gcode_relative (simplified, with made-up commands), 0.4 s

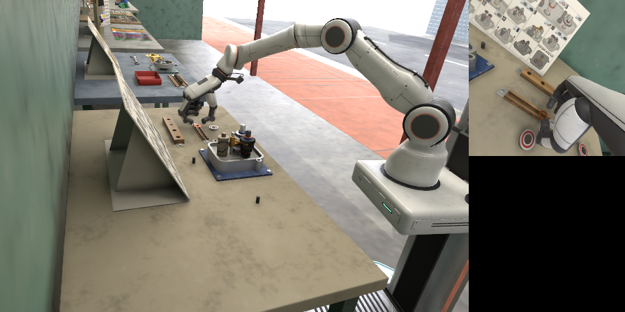R 672 -456 19, 2 0 -100, 98 19 2, 15, tips 24 41 155, 24 93 157, 9 62 105, -14 57 94, -30 55 84. Base. Camera 783 817 534, -19 -87 -45, -98 16 9

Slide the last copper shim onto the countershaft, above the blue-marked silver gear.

G91 G1 X0.1 Y-0.3 Z-11.6 A0.0 B0.0 C0.0 S15.3
